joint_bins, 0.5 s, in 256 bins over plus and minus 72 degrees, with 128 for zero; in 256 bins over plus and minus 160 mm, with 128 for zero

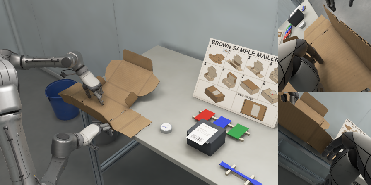R joints -16 33 -45 107 -64 -42 91, 423 -195 806, 50 0 -87, 87 0 50, 65, tips 12 9 134, 24 90 136, 6 91 135, -11 91 131. L joints 36 28 -51 91 65 -59 -41, 592 45 817, 9 0 -100, -3 100 -1, 55, tips 11 -2 133, 14 -99 135, 7 -47 79, -10 -44 70. Torso joints 833. Base. Camera -249 -1177 1846, 56 60 -57, 69 -72 -8

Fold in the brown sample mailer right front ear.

144 139 123 128 157 134 114 158 128 128 128 129 129 128 128 130 128 128 130 128 128 128 128 128 128 128 128 129 128 128 128 128 128 128 128 128 128 128 128 128 128 128 128 128
